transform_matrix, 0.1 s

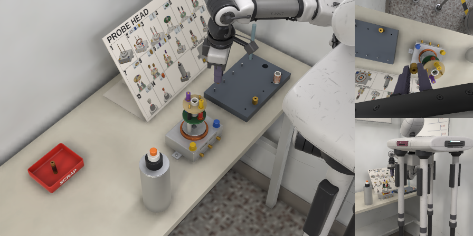R 580 -30 235, 0 0 -100, -53 84 -1, 17. Base. Camera -97 766 1258, 48 -45 -76, -70 -72 -1
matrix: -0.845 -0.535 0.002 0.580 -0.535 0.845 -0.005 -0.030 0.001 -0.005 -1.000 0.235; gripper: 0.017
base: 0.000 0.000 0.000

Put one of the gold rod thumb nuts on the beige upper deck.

matrix: -0.688 -0.726 0.002 0.588 -0.726 0.688 -0.004 0.021 0.002 -0.004 -1.000 0.243; gripper: 0.011
